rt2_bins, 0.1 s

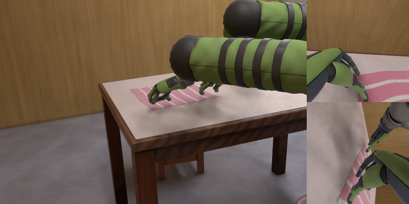R 601 -364 32, 50 -45 -74, 64 77 -4, 31, tips 16 8 146, 15 73 144, 7 35 81. L 740 -205 33, 50 -45 -74, -64 -77 3, 31, tips 16 -8 146, 15 -73 144, 6 -34 80. Camera 176 857 452, 46 -82 -33, -88 -47 -7

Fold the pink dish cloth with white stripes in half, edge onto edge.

0 128 128 125 128 128 128 193 128 128 128 128 128 128 128 128 128 128 128 126 128 128 128 193 128 128 128 128 128 128 128 128 128
